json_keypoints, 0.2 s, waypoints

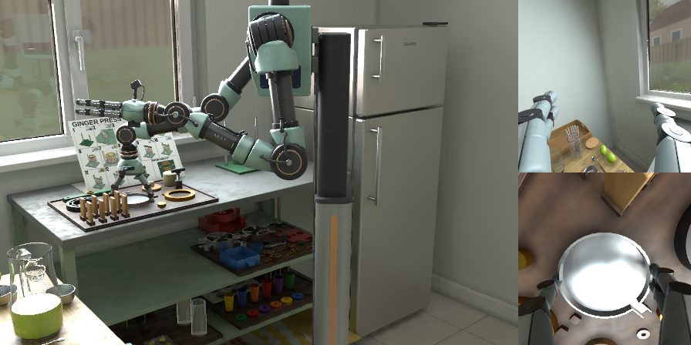R 578 -184 29, 0 0 -100, 100 -7 0, 121, tips 0 -70 146, 12 68 147, -12 69 147. L 548 251 418, 100 -2 8, -1 -98 -18, 126, tips 0 75 145, 12 -74 147, -12 -74 147. Base. Camera 24 1784 650, 5 -96 -26, -100 -5 -1
{"right": {"points": [578.9, -184.2, 148.9, 507.8, -178.8, 29.2, 648.9, -188.8, 28.5], "thumb": [0.0, -69.9, 146.5], "index": [11.5, 68.4, 147.2], "middle": [-11.5, 68.8, 147.3]}, "left": {"points": [428.7, 253.8, 407.9, 547.6, 178.9, 405.2, 548.9, 322.8, 430.9], "thumb": [0.0, 75.1, 145.4], "index": [11.5, -74.1, 146.5], "middle": [-11.5, -74.1, 146.5]}, "base": [0.0, 0.0, 0.000]}

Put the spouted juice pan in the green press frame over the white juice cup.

{"right": {"points": [579.0, -184.9, 158.7, 515.4, -180.1, 38.9, 641.7, -189.1, 38.5], "thumb": [0.0, -51.5, 150.4], "index": [11.5, 54.4, 150.3], "middle": [-11.5, 54.2, 150.5]}, "base": [0.0, -0.1, 0.000]}
